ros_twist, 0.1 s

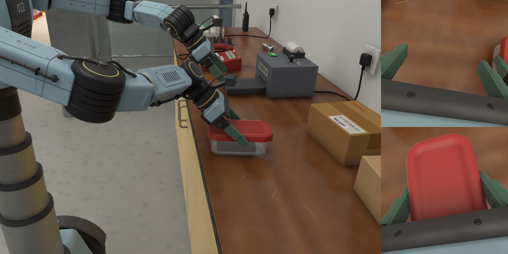R 644 -97 54, 70 -12 -71, -16 -99 1, 97. L 629 108 147, 64 -9 -76, -15 -99 -1, 110. Camera 430 -902 485, 9 89 -45, 100 -10 0

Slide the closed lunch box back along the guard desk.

right_twist: {linear: {x: 0.001, y: -0.109, z: 0.010}, angular: {x: -0.01, y: 0.00, z: 0.18}}
right_gripper: {position: 0.087}
left_twist: {linear: {x: 0.000, y: 0.001, z: 0.000}, angular: {x: 0.00, y: 0.00, z: 0.00}}
left_gripper: {position: 0.110}
